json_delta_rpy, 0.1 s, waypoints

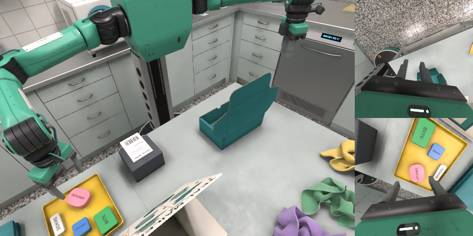R 533 -601 105, 0 0 -100, 64 -76 0, 80. L 578 299 222, 0 0 -100, 86 -50 0, 32. Camera 997 -460 625, -64 35 -68, 55 83 -10

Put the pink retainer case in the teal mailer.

{"right": {"position": {"x": 0.9, "y": -14.5, "z": -7.2}, "rotation": {"roll": 0.1, "pitch": 0.1, "yaw": -3.7}}, "left": {"position": {"x": 0.0, "y": 0.5, "z": 0.4}}}
